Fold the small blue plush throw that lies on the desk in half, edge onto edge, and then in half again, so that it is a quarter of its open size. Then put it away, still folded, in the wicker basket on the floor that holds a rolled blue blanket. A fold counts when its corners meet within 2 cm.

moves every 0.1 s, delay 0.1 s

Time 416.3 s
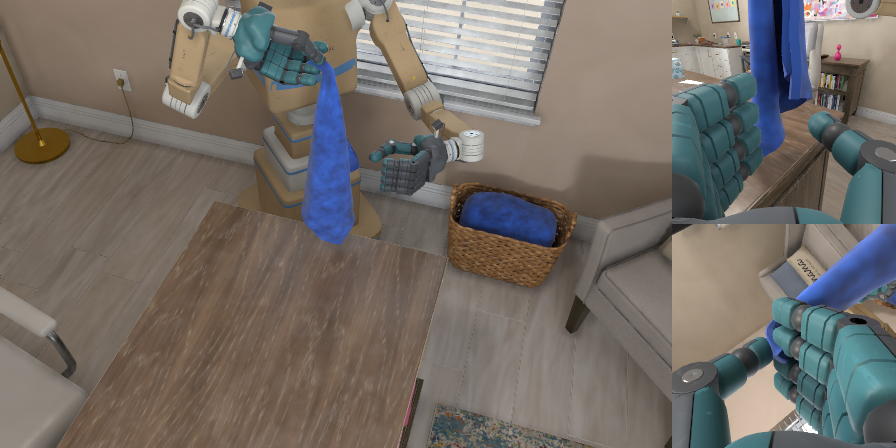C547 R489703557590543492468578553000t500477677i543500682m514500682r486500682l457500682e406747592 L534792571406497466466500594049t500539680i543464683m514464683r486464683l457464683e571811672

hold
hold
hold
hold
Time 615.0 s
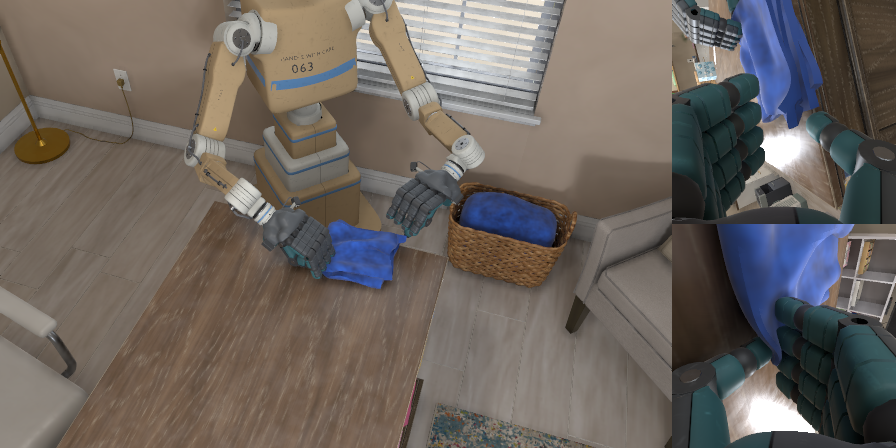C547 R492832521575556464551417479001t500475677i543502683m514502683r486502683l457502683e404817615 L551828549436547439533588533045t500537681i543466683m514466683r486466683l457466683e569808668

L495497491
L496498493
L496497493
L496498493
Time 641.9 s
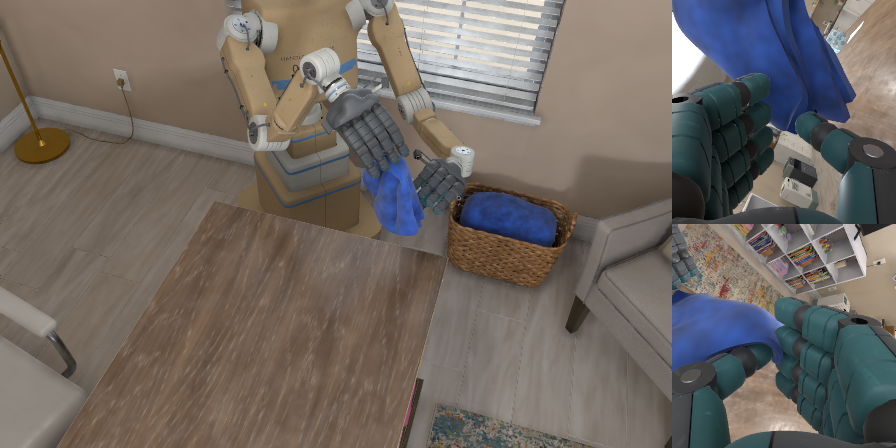C547 R532751531559553438501424435000t500476677i543502683m514502683r486502683l457502683e455783597 L558800545448479417455589506023t500526680i543477684m514477684r486477684l457477684e566821679

L496494497
L497495499
hold
hold
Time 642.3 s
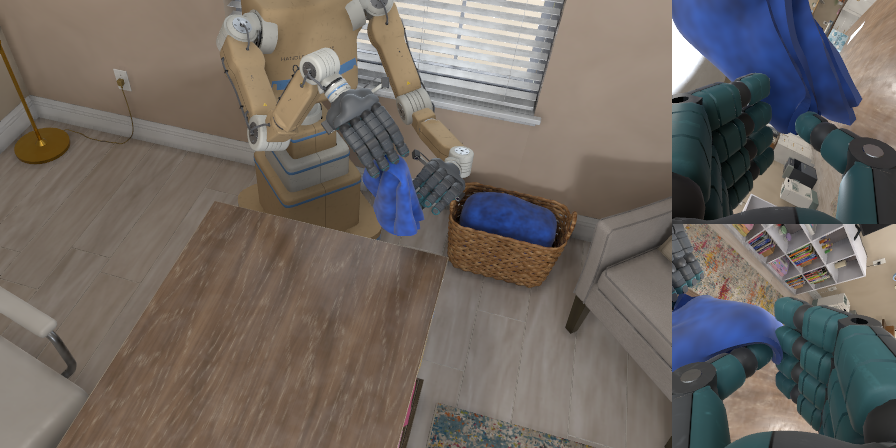C547 R532751531559553439501424435000t500476677i543502683m514502683r486502683l457502683e455783597 L557799544448479417455589506023t500526680i543477684m514477684r486477684l457477684e566820678

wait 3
L500498502
hold
hold
L499498502
hold
hold
L502501508t500504500i500497500m500497500r500497500l500497500
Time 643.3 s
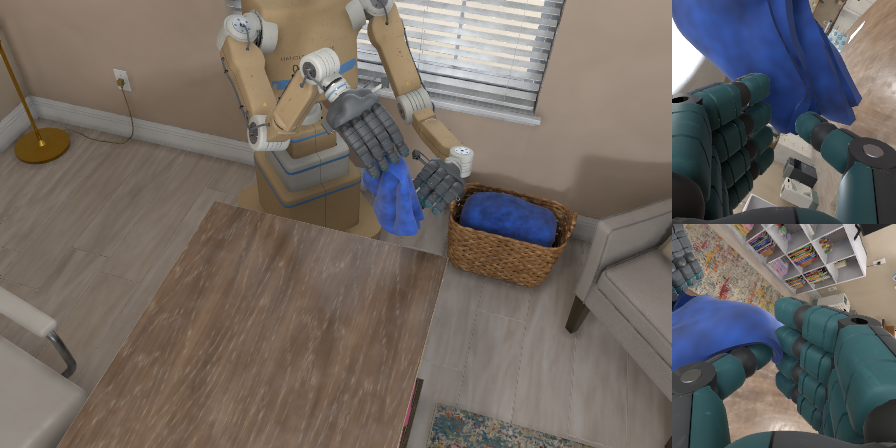C547 R532751531559553439501424435000t500476677i543502683m514502683r486502683l457502683e455783597 L558799544448479417455589506023t500526680i543477684m514477684r486477684l457477684e566821678

L504504514t500507500i500494500m500494500r500494500l500494500
L506505516t500506500
L505505515
L503507514
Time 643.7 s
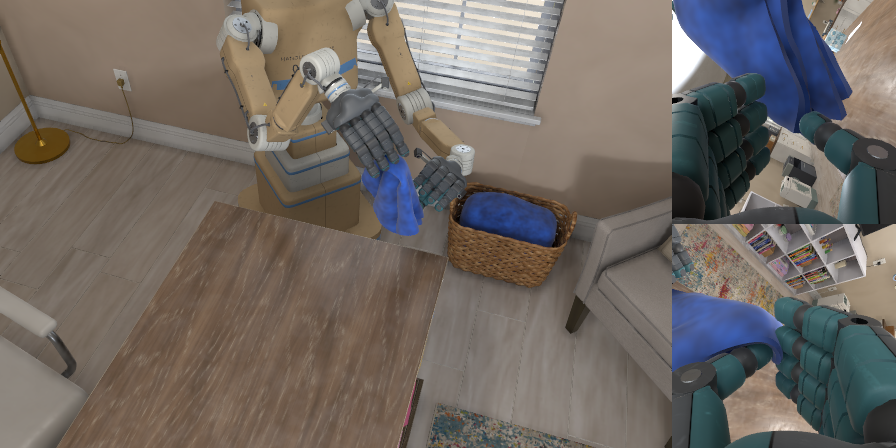C547 R532750531559553439501424435000t500476677i543502683m514502683r486502683l457502683e455783597 L560802549448479417455589506034t500531680i543471684m514471684r486471684l457471684e567824683

L502510513500501500500
L499511510501501500500
L496513506502501500500
L494513504501502500500
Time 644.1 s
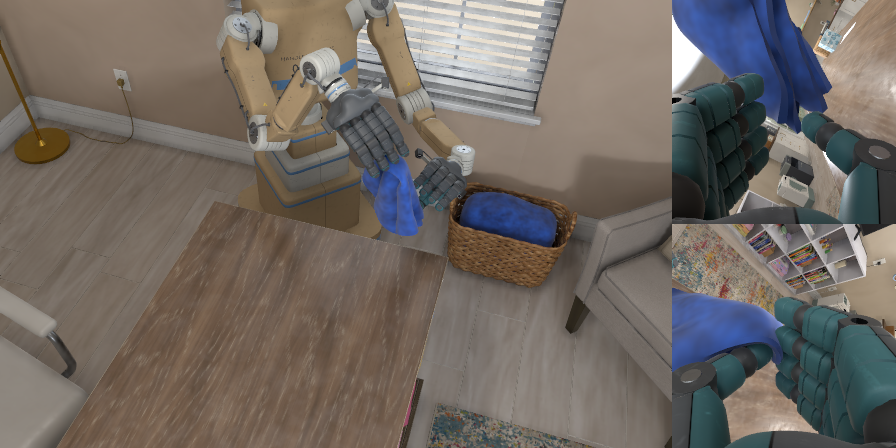C547 R532750531559553439501424435000t500476677i543502683m514502683r486502683l457502683e455783597 L560808553447480417455589508035t500532680i543471684m514471684r486471684l457471684e566827686

L494514504501502500500
L494514504502502501500
L494514503
L493513502502502501500
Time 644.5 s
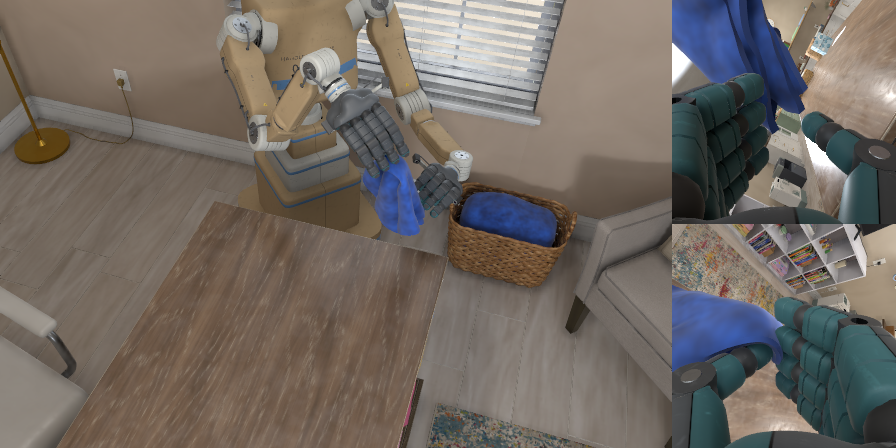C547 R532750531559553439501424435000t500476677i543502683m514502683r486502683l457502683e455783597 L558815554445482418455588510035t500532680i543471684m514471684r486471684l457471684e565828687

L491512501502502501500
L490511499502502501500
L491509498502502502500
L494504499
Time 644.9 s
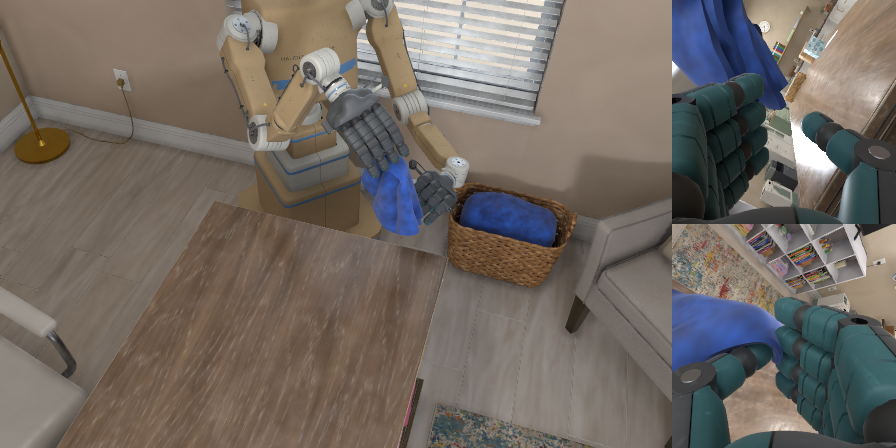C547 R532751531559553438501424435000t500476677i543502683m514502683r486502683l457502683e455783597 L554821553443482420453587514035t500532680i543471684m514471684r486471684l457471684e563828685

hold
hold
hold
L500498501
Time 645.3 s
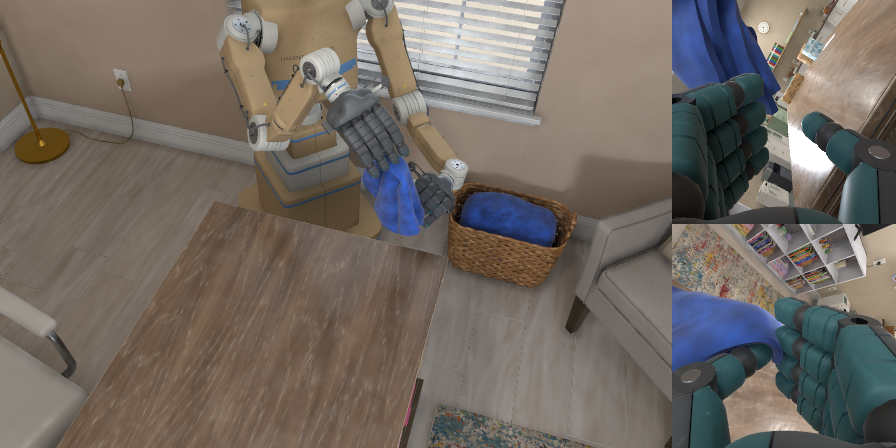C547 R532750531559553439501424435000t500476677i543502683m514502683r486502683l457502683e455783597 L554821553443483420453587515035t500532680i543471684m514471684r486471684l457471684e563828685

hold
hold
hold
hold
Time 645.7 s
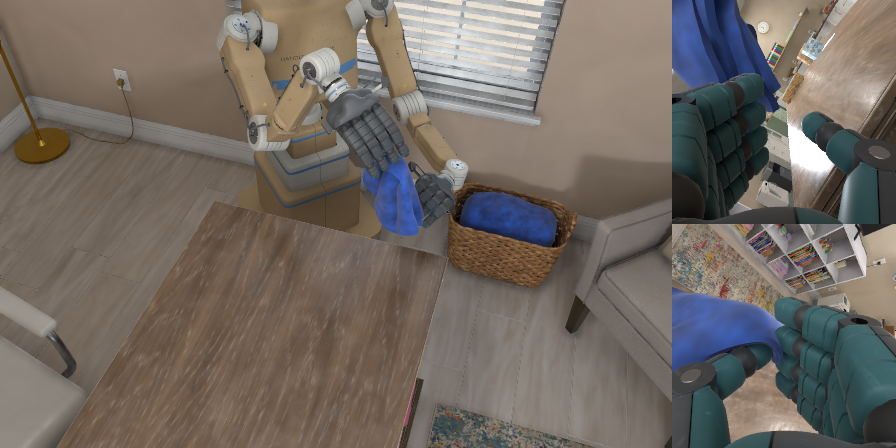C547 R532751531559553439501424435000t500476677i543502683m514502683r486502683l457502683e455783597 L554821553443483420453587515035t500532680i543471684m514471684r486471684l457471684e563828685

hold
hold
hold
hold
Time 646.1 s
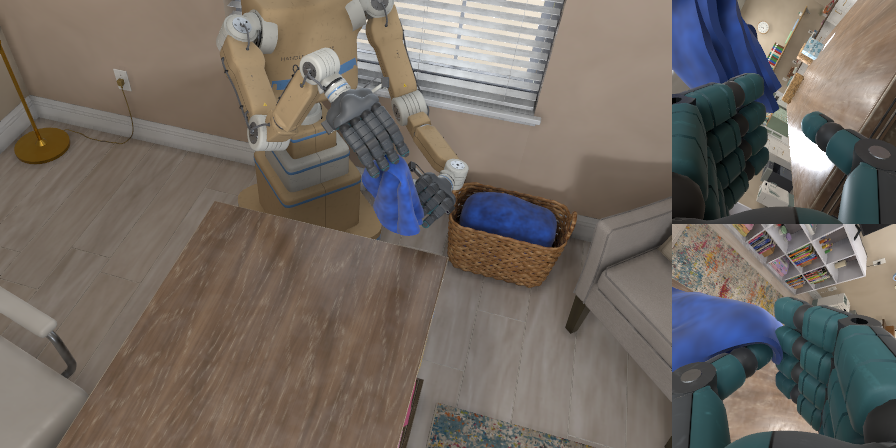C547 R532751531559553439501424435000t500476677i543502683m514502683r486502683l457502683e455783597 L554821553443483420453587515035t500532680i543471684m514471684r486471684l457471684e563828685

hold
hold
hold
hold
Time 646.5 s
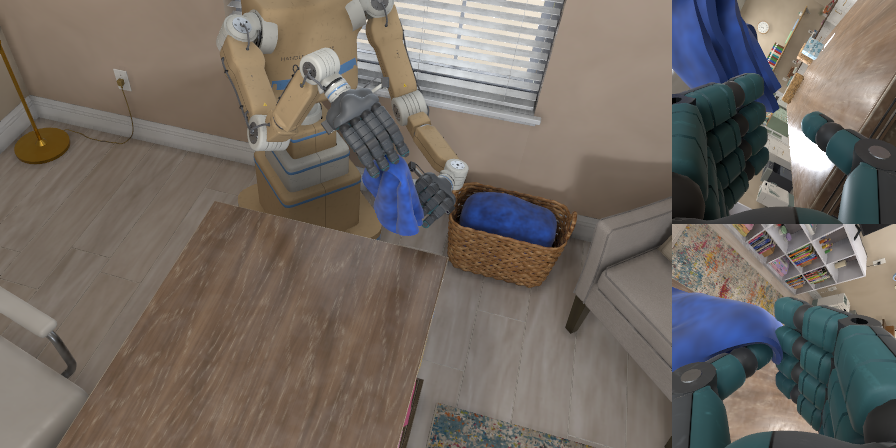C547 R532751531559553439501424435000t500476677i543502683m514502683r486502683l457502683e455783597 L554821553443483420453587515035t500532680i543471684m514471684r486471684l457471684e563828685

hold
hold
L498497500500499503500t500499500i500501500m500501500r500501500l500501500
L497496497500499506500t500494498i500503499m500503499r500503499l500503499
L496496496500499507500t500498500i500503500m500503500r500503500l500503500
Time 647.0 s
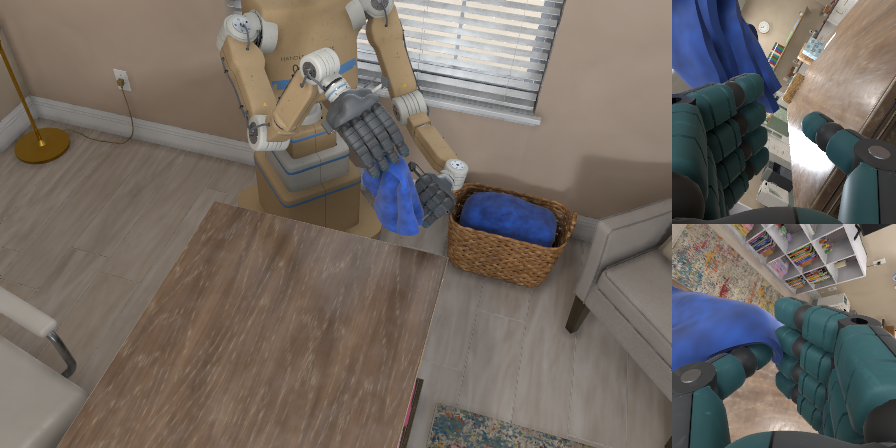C547 R532750531559553438501424435000t500476677i543502683m514502683r486502683l457502683e455783597 L553821552444481419450585515035t500532680i543471684m514471684r486471684l457471684e562828684

L496495496501499507500t500496499i500502499m500502499r500502499l500502499
L497496496501499508500t500490497i500505499m500505499r500505499l500505499
L497495496500499508500t500500501i500501500m500501500r500501500l500501500
L496495496500499507500t500494499i500503500m500503500r500503500l500503500
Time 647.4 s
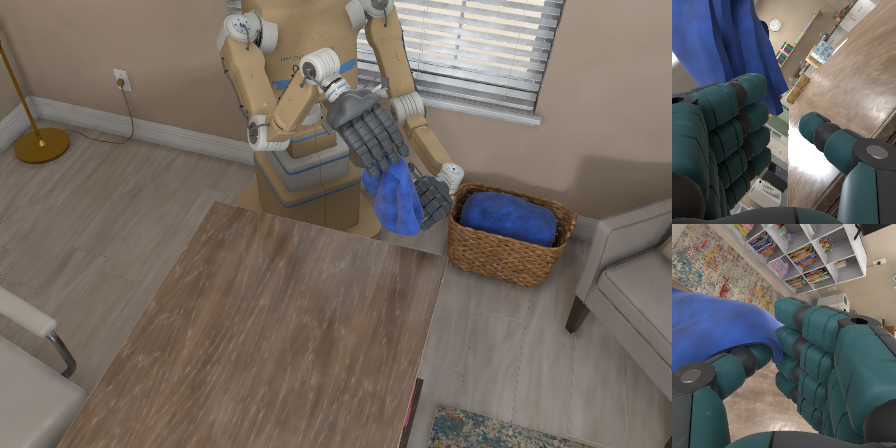C547 R532751531559553438501424435000t500476677i543502683m514502683r486502683l457502683e455783597 L552820550448476418440579515025t500526679i543475683m514475683r486475683l457475683e560827682

L496495497501499507500t500503502i500500501m500500501r500500501l500500501
L497495497501499508500t500497500i500501500m500501500r500501500l500501500
L497494496500499508500t500503501i500499500m500499500r500499500l500499500
L496492495500499506500
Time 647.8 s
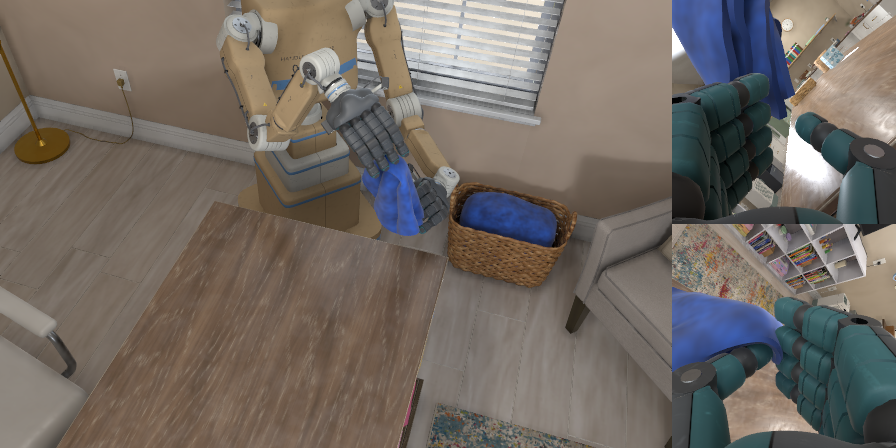C547 R532751531559553439501424435000t500476677i543502683m514502683r486502683l457502683e455783597 L551819548452471418431571515024t500525680i543476683m514476683r486476683l457476683e557827681

L497491495500500505500
L498490495500500505500
L498490495500500504500
L498490495500500503500
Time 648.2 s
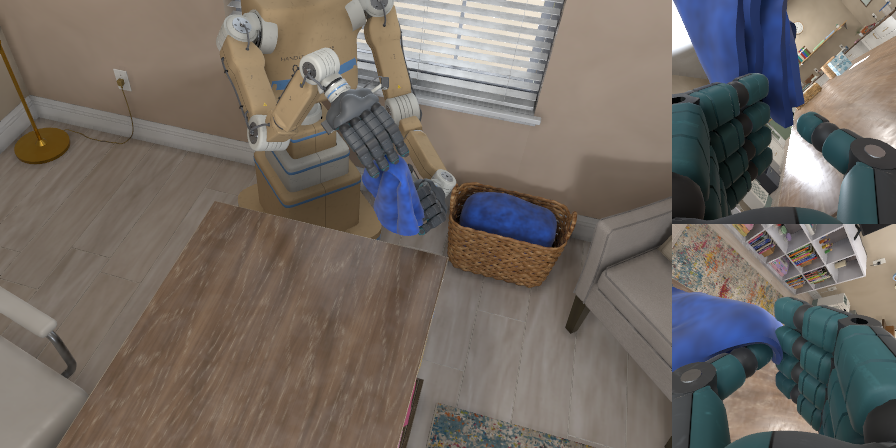C547 R532751530559553438501424435000t500476677i543502683m514502683r486502683l457502683e455783597 L550816544454467417426565515026t500527680i543475683m514475683r486475683l457475683e556825678

L498489495500500502500
L499489495
L499488495500500501500
L498489496
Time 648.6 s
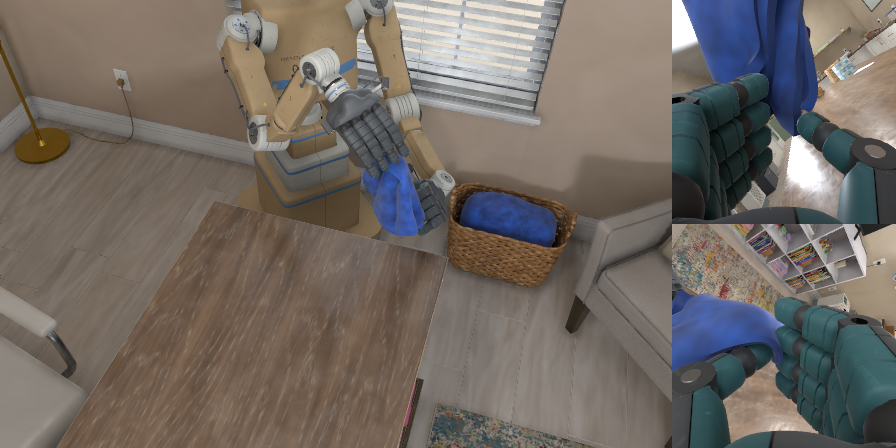C547 R532751530559553438501424435000t500476677i543502683m514502683r486502683l457502683e455783597 L550812541455466417424563515027t500527680i543475683m514475683r486475683l457475683e556823675

L498490497
L499492499
hold
hold
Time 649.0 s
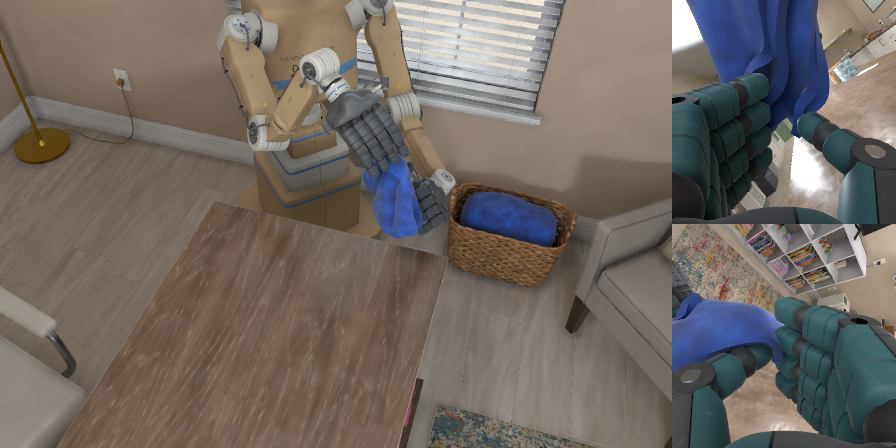C547 R532751530559553439501424435000t500476677i543502683m514502683r486502683l457502683e455783597 L549809539455466417424563515027t500528680i543475683m514475683r486475683l457475683e556821674

hold
hold
hold
hold
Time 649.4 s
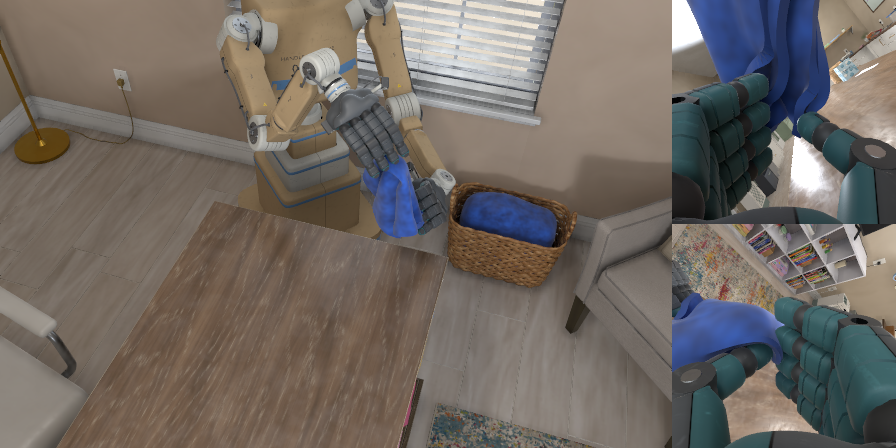C547 R532751530559553439501424435000t500476677i543502683m514502683r486502683l457502683e455783597 L549809539455466417424563515027t500528680i543475683m514475683r486475683l457475683e556821674

hold
hold
L499498503
L499502506
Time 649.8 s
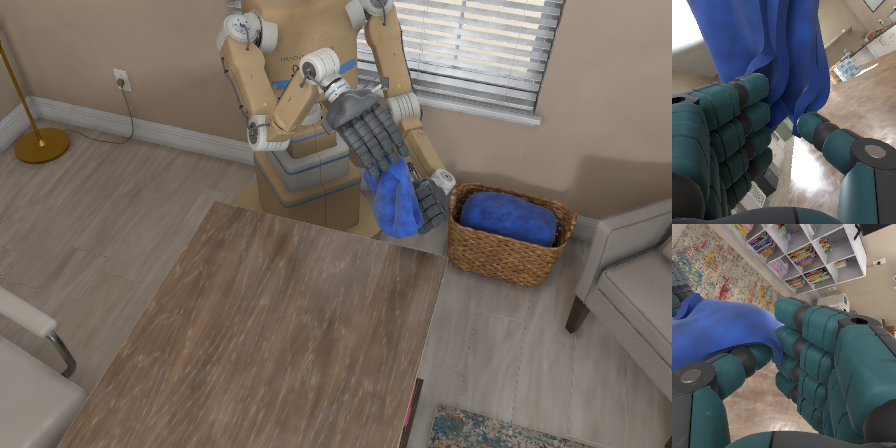C547 R532751530559553439501424435000t500476677i543502683m514502683r486502683l457502683e455783597 L549809539455466417424563515027t500528680i543475683m514475683r486475683l457475683e556822674

L500507510499500499500
L500509512499499498500
L501509512499499498500
L501509511498499496500
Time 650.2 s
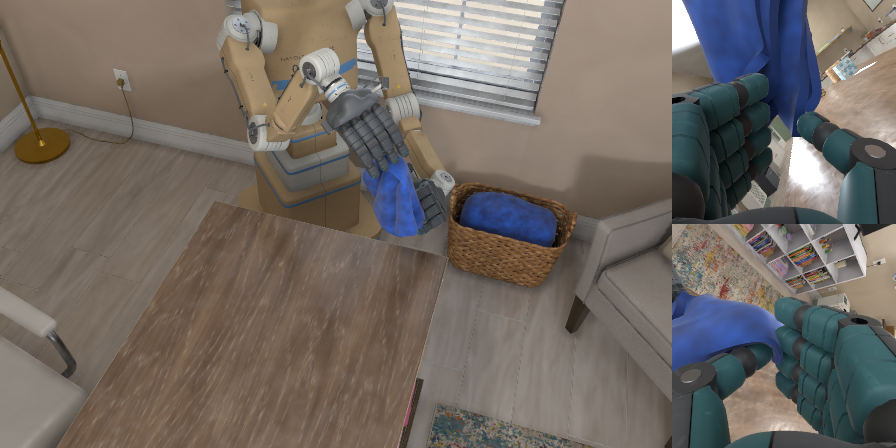C547 R532751530559553439501424435000t500476677i543502683m514502683r486502683l457502683e455783597 L550813542456466417425564514027t500528680i543475683m514475683r486475683l457475683e556825678

L502508511497498495500
L502508510497497494500
L502507510496497492500
L502506509495497492500
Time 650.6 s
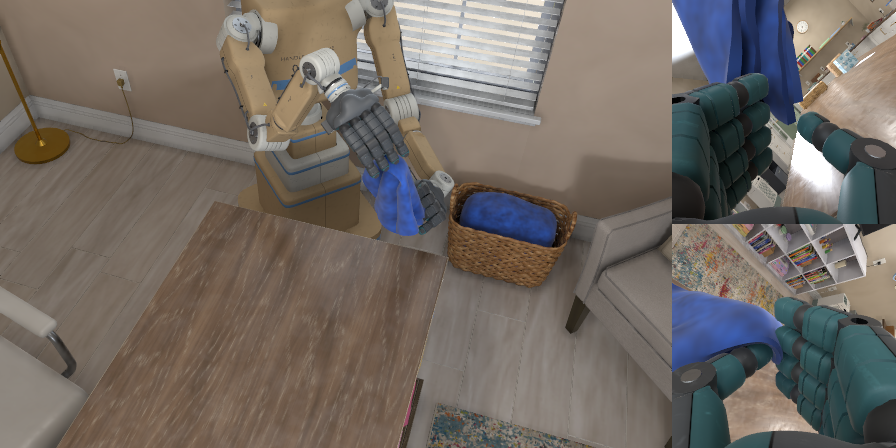C547 R532751530559553439501424435000t500476677i543502683m514502683r486502683l457502683e455783597 L551818546456466417430571508027t500528680i543475683m514475683r486475683l457475683e556827681

L502506509496497493500
L501503506
hold
hold
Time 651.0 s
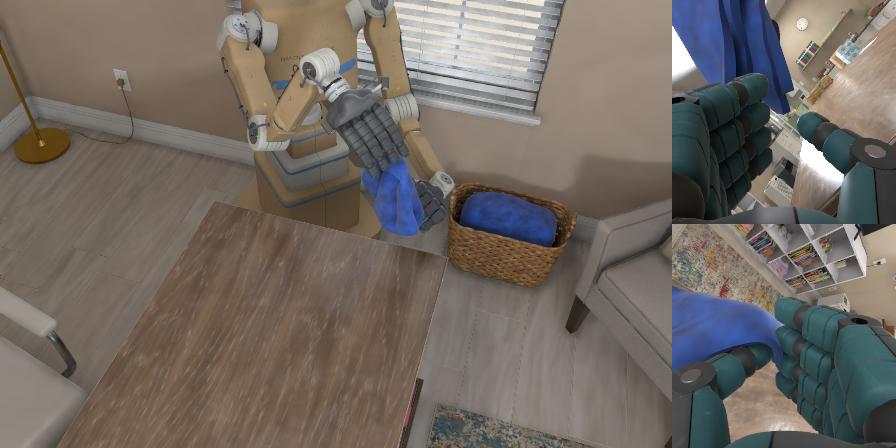C547 R532750531559553439501424435000t500476677i543502683m514502683r486502683l457502683e455783597 L552820548456466417436577502027t500528680i543475683m514475683r486475683l457475683e556828682

hold
L500496502499499498500t500505500i500496500m500496500r500496500l500496500
L500495502498499496500t500510500i500490500m500490500r500490500l500490500
L500495502497498496500t500515500i500485500m500485500r500485500l500485500
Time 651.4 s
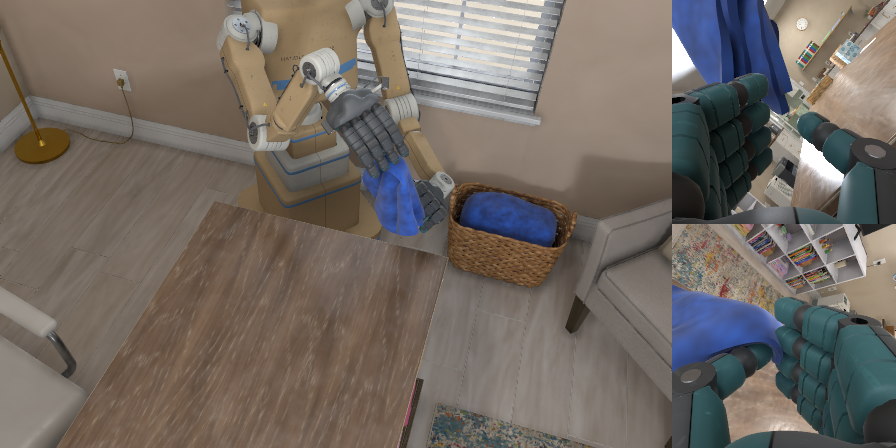C547 R532751530559553439501424435000t500476677i543502683m514502683r486502683l457502683e455783597 L552820548456466417437578501030t500529680i543473683m514473683r486473683l457473683e556828682

L500495502497498496500t500518500i500483500m500483500r500483500l500483500
L500495502498498496500t500520500i500482500m500482500r500482500l500482500
L501494502498498496500t500521500i500482500m500482500r500482500l500482500
L501495502498498497500t500522500i500481500m500481500r500481500l500481500
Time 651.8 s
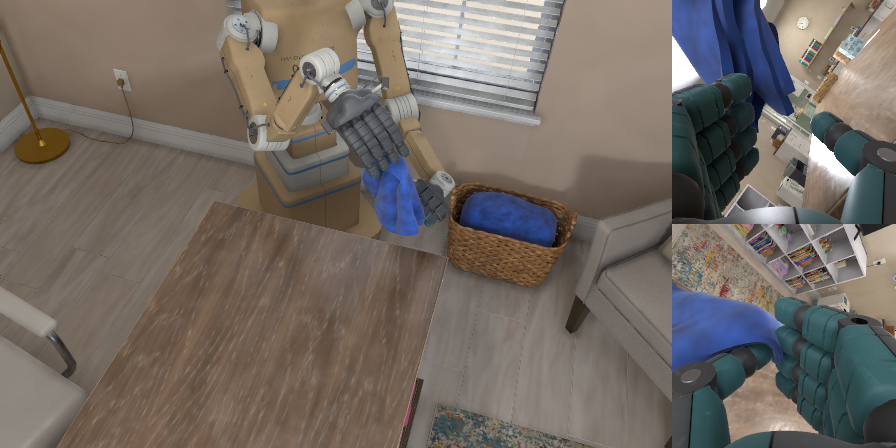C547 R532751530559553439501424435000t500476677i543502683m514502683r486502683l457502683e455783597 L552819548456465417442582496067t500547680i543454683m514454683r486454683l457454683e556828682

L500495502497498497500t500518500i500485500m500485500r500485500l500485500
L500494502497498496500
L500494502497499496500
L500494502498499496500i500498500m500498500r500498500l500498500
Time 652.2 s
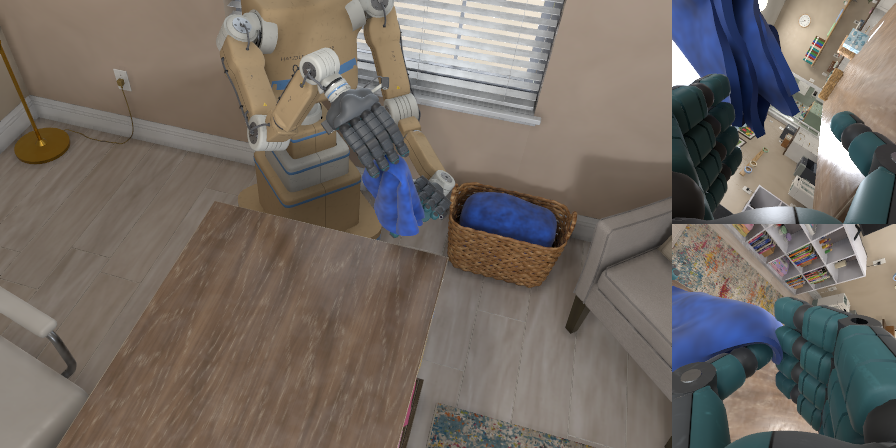C547 R532751530559553439501424435000t500476677i543502683m514502683r486502683l457502683e455783597 L552817548457464417447584491102t500565681i543437683m514437683r486437683l457437683e556828682

L501495502498498496500
L501495502497498496500
L500495502497498497500
L500494501498498497500
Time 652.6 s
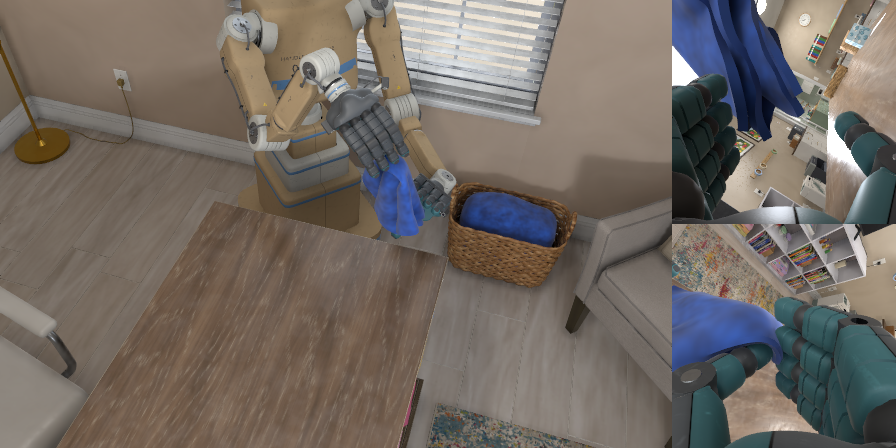C547 R532751531559553439501424435000t500476677i543502683m514502683r486502683l457502683e455783597 L553816548457464418453587487105t500567680i543436684m514436684r486436684l457436684e556828682

L500494501498498496500
L500495502497498496500
L500495502497498496500
L500495502498498497500
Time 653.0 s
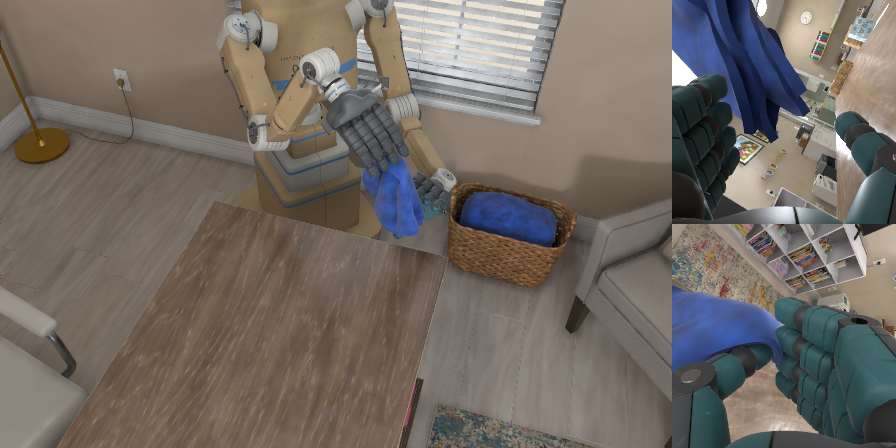C547 R532751531559553439501424435000t500476677i543502683m514502683r486502683l457502683e455783597 L553815548457463418458589482105t500567680i543436684m514436684r486436684l457436684e556828682

L500494502498498497500
hold
L500497502
hold
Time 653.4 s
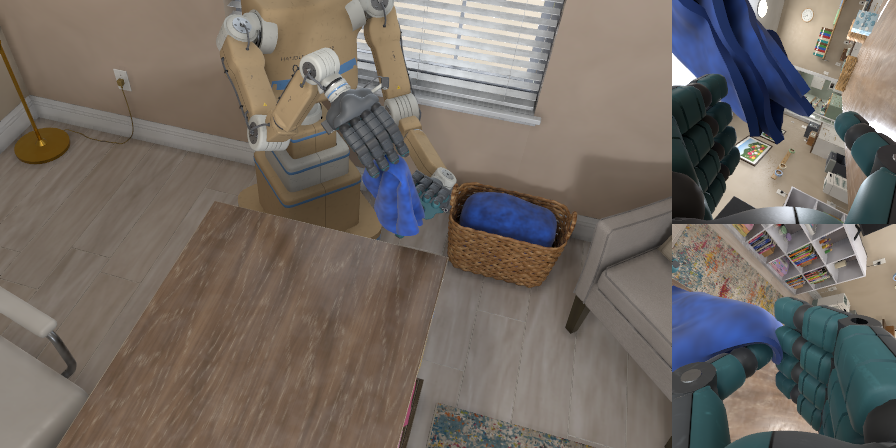C547 R532751531559553439501424435000t500476677i543502683m514502683r486502683l457502683e455783597 L554814548458463417461590479105t500567680i543436684m514436684r486436684l457436684e556828682

hold
L498495500
L498492498
L497490497
L498491497
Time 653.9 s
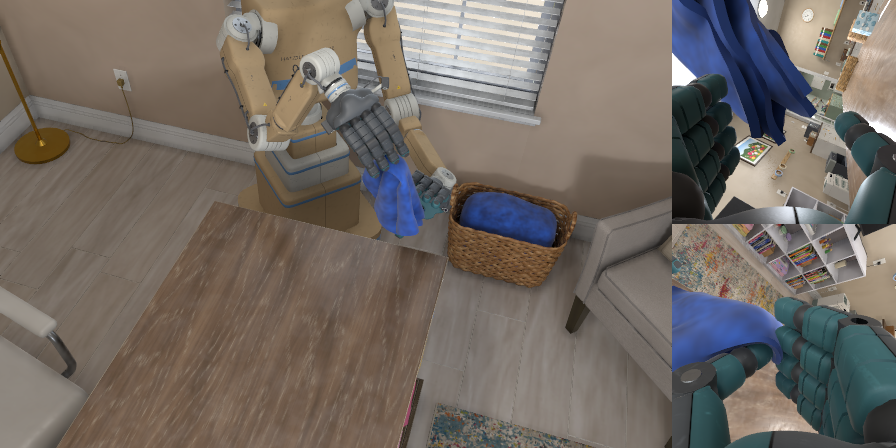C547 R532751530559553439501424435000t500476677i543502683m514502683r486502683l457502683e455783597 L553812547458462418461590479105t500567680i543436684m514436684r486436684l457436684e556827681

L498491498
L498491498
L497491498
L497491498
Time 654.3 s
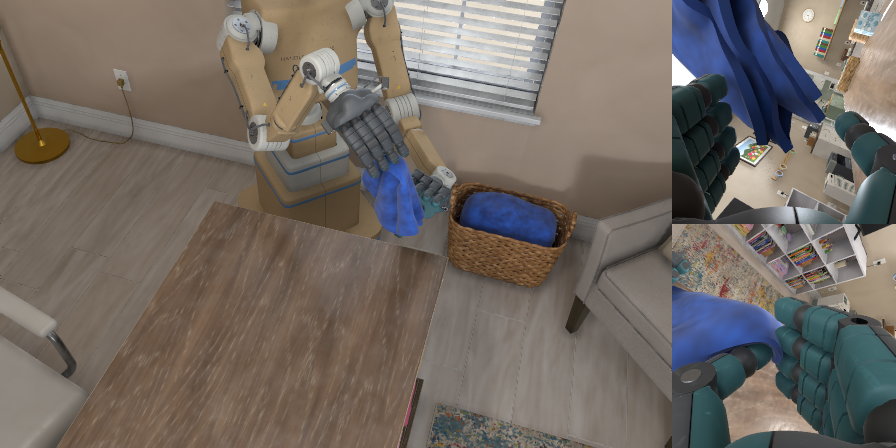C547 R532751530559553439501424435000t500476677i543502683m514502683r486502683l457502683e455783597 L552809545458462418461590479105t500567680i543436684m514436684r486436684l457436684e556826680

L497491498
L498490498
L498490499
L498490500
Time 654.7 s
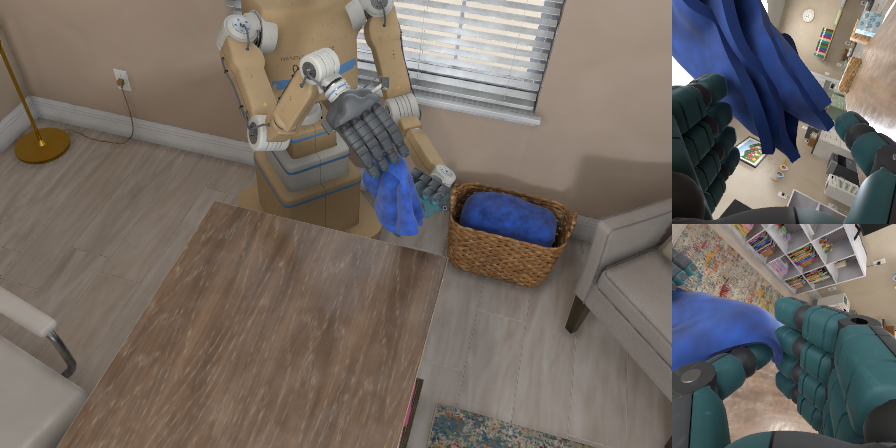C547 R532751530559553439501424435000t500476677i543502683m514502683r486502683l457502683e455783597 L552806544458462418461590479105t500567680i543436684m514436684r486436684l457436684e556825678

L498490501
L499489502
L499489502
L499490502
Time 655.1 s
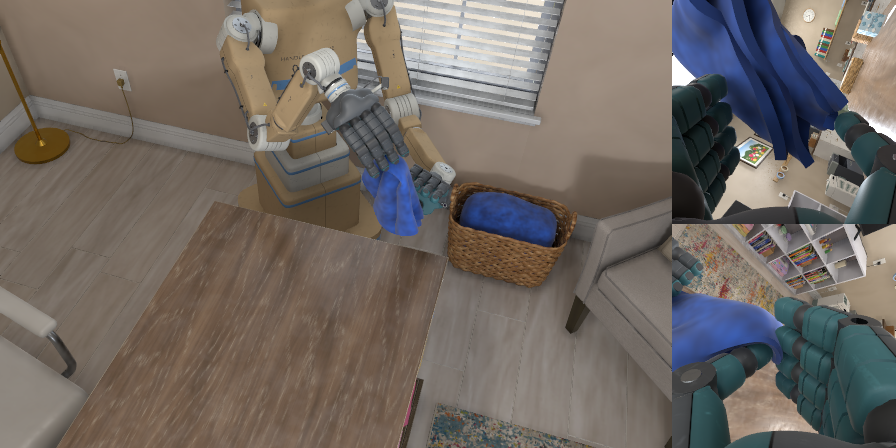C547 R532751530559553439501424435000t500476677i543502683m514502683r486502683l457502683e455783597 L551802543458463418461590479105t500567680i543436684m514436684r486436684l457436684e556825678

L498490502
L498491502
L499493502
hold
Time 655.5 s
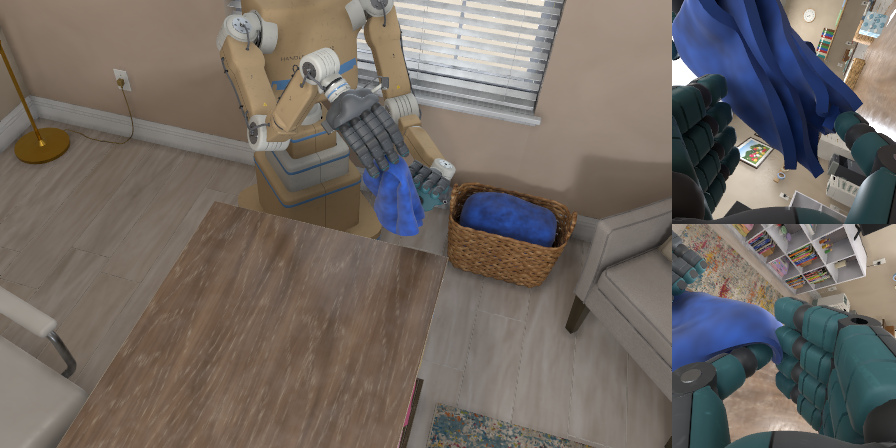C547 R532751530559553439501424435000t500476677i543502683m514502683r486502683l457502683e455783597 L551799543458463417461590479105t500567680i543436684m514436684r486436684l457436684e556825678

hold
hold
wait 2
L499501502
L498505502
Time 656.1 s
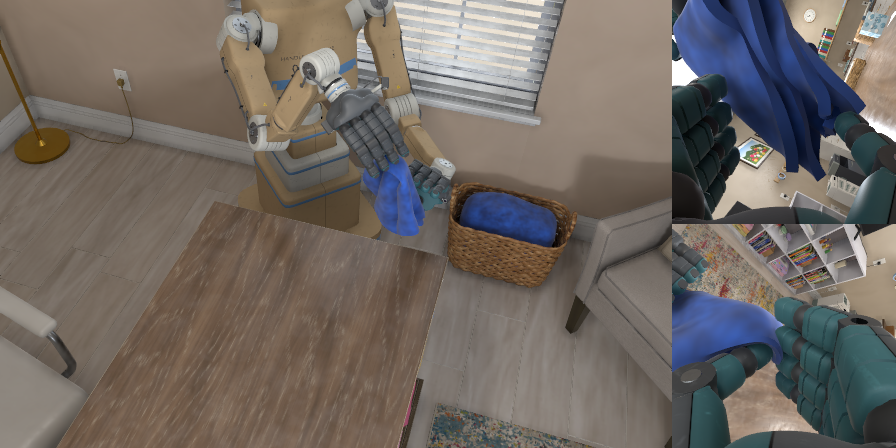C547 R532751530559553439501424435000t500476677i543502683m514502683r486502683l457502683e455783597 L551799543458463418461590479105t500567680i543436684m514436684r486436684l457436684e556825678

L498507501
L498506501
L498506501
L498506501
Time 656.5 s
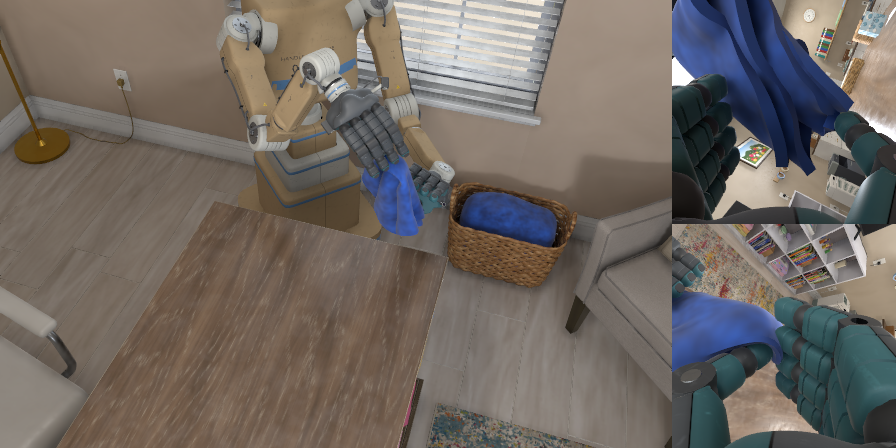C547 R532751530559553439501424435000t500476677i543502683m514502683r486502683l457502683e455783597 L550803543458462418461590479105t500567680i543436684m514436684r486436684l457436684e555825678

L498506500
L497505500
L496505499
L495504499
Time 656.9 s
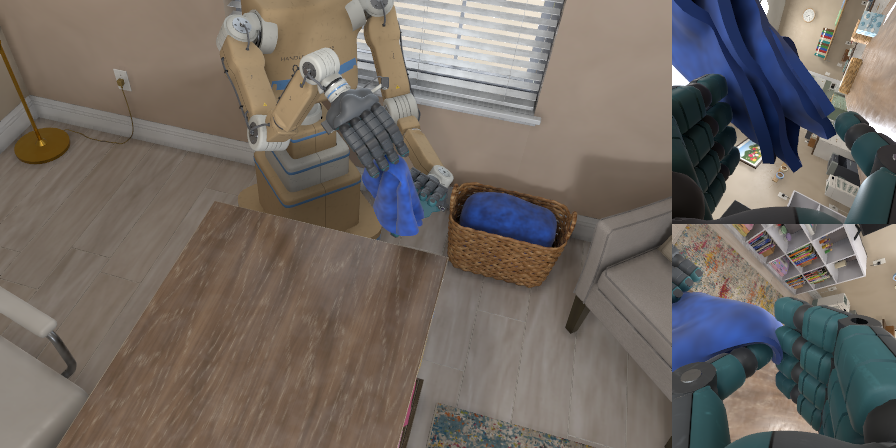C547 R532751530559553438501424435000t500476677i543502683m514502683r486502683l457502683e455783597 L549807542458462418461590479105t500567680i543436684m514436684r486436684l457436684e554825677

L495504498
L496503498
hold
L499499502
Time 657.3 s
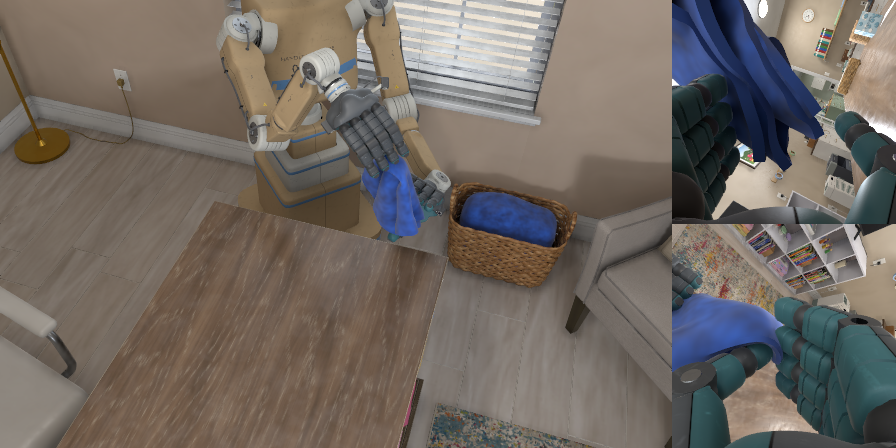C547 R532751530559553439501424435000t500476677i543502683m514502683r486502683l457502683e455783597 L547809540458462418461590479105t500567680i543436684m514436684r486436684l457436684e554823675

hold
hold
hold
hold
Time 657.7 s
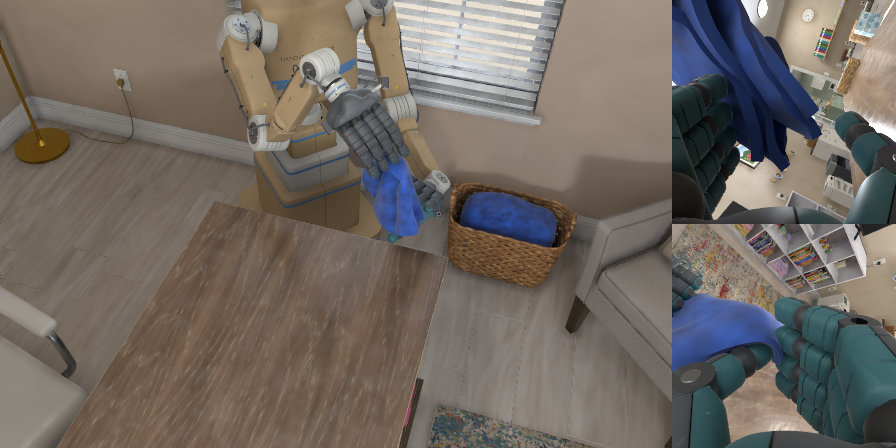C547 R532751530559553439501424435000t500476677i543502683m514502683r486502683l457502683e455783597 L547809540458462418461590479105t500567680i543436684m514436684r486436684l457436684e554823675

hold
hold
hold
L501498500502502504500
L503499498504503508500
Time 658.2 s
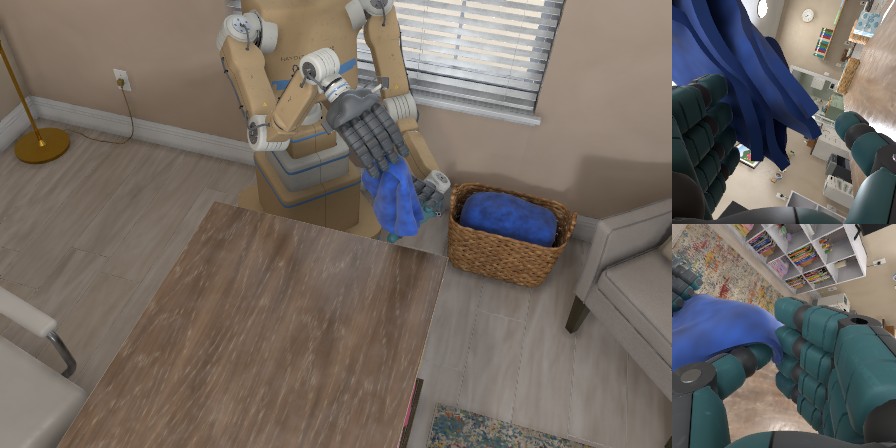C547 R532751530559553439501424435000t500476677i543502683m514502683r486502683l457502683e455783597 L547809540458462418461590479105t500567680i543436684m514436684r486436684l457436684e554823675

L503499498505503509500
L503499498505503510500
L504498498505504510500
L504499498505504510500
